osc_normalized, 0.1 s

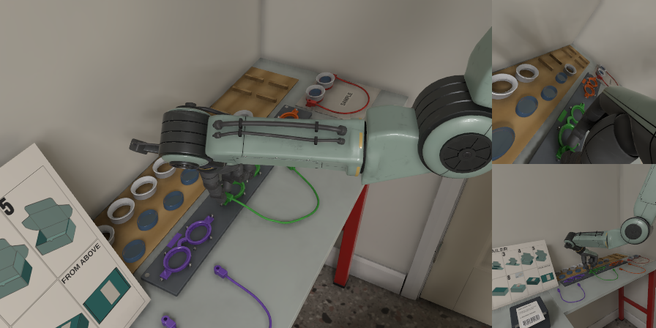R 559 35 793, -1 -5 -100, 7 -100 5, 1, tips 20 42 148, 22 69 149, 8 54 76, -13 52 67. Base. Camera 218 587 1428, 36 -66 -66, -88 -47 0

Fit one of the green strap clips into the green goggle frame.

[0.000, 0.000, 0.000, 0.000, 0.000, 0.000, 1.00, 0.000, 0.000, 0.000, 0.000, 0.000, 0.000, 0.000, 0.000, 0.000, 0.000, 0.000, 0.000, 0.000, 0.000, 0.000]
